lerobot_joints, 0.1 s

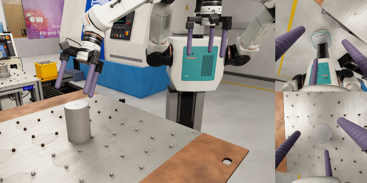R joints 153 -5 -41 98 49 -45 -45, 632 -548 166, 44 -24 -87, -4 -97 25, 116. L joints 136 6 78 77 96 117 -152, 504 -101 267, 0 0 -100, 0 -100 0, 116. Torso joints 681. Camera 1267 -376 378, -95 3 -32, 3 100 0
{"right_j1.pos": 153.3, "right_j2.pos": -5.0, "right_j3.pos": -41.3, "right_j4.pos": 97.7, "right_j5.pos": 48.7, "right_j6.pos": -44.5, "right_j7.pos": -45.1, "right_grip.pos": 100, "left_j1.pos": 136.2, "left_j2.pos": 6.0, "left_j3.pos": 77.7, "left_j4.pos": 76.6, "left_j5.pos": 96.4, "left_j6.pos": 117.5, "left_j7.pos": -151.8, "left_grip.pos": 100, "t1.pos": 680.7}

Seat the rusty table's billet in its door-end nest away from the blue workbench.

{"right_j1.pos": 150.4, "right_j2.pos": -2.8, "right_j3.pos": -40.1, "right_j4.pos": 96.3, "right_j5.pos": 48.5, "right_j6.pos": -41.6, "right_j7.pos": -46.4, "right_grip.pos": 100, "left_j1.pos": 136.2, "left_j2.pos": 5.9, "left_j3.pos": 77.7, "left_j4.pos": 76.5, "left_j5.pos": 96.4, "left_j6.pos": 117.5, "left_j7.pos": -151.8, "left_grip.pos": 100, "t1.pos": 680.7}
